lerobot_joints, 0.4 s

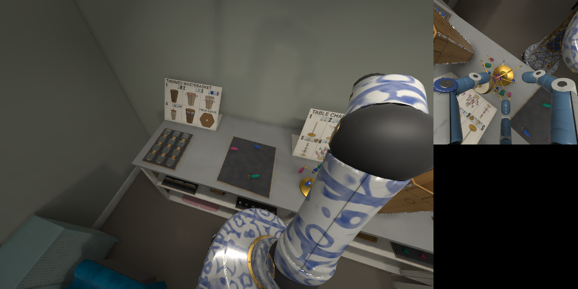R joints -20 18 -40 95 -12 78 -114, 429 -174 1164, -23 -34 -91, -18 94 -31, 63, tips 0 -39 142, 35 20 142, -35 20 142. Torso joints 590. Base. Head 20 52. Camera 10 176 1607, 58 21 -79, 34 -94 0
{"j1.pos": -20.5, "j2.pos": 17.9, "j3.pos": -39.9, "j4.pos": 95.0, "j5.pos": -12.4, "j6.pos": 78.2, "j7.pos": -113.6, "grip.pos": 44, "thumb_x.pos": 0.0, "thumb_y.pos": -38.6, "thumb_z.pos": 141.5, "index_x.pos": 34.6, "index_y.pos": 19.8, "index_z.pos": 141.6, "middle_x.pos": -34.5, "middle_y.pos": 19.9, "middle_z.pos": 141.7, "t1.pos": 589.9, "forward.pos": 0.0, "left.pos": 0.0, "turn_left.pos": 0.0, "pan.pos": 19.9, "tilt.pos": 52.0}

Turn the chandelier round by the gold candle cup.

{"j1.pos": -4.2, "j2.pos": 22.1, "j3.pos": -42.0, "j4.pos": 84.4, "j5.pos": 12.8, "j6.pos": 79.1, "j7.pos": -121.9, "grip.pos": 45, "thumb_x.pos": 0.0, "thumb_y.pos": -39.6, "thumb_z.pos": 141.6, "index_x.pos": 34.6, "index_y.pos": 19.7, "index_z.pos": 141.9, "middle_x.pos": -34.6, "middle_y.pos": 19.9, "middle_z.pos": 142.0, "t1.pos": 589.4, "forward.pos": 0.0, "left.pos": 0.2, "turn_left.pos": 0.0, "pan.pos": 19.9, "tilt.pos": 52.0}
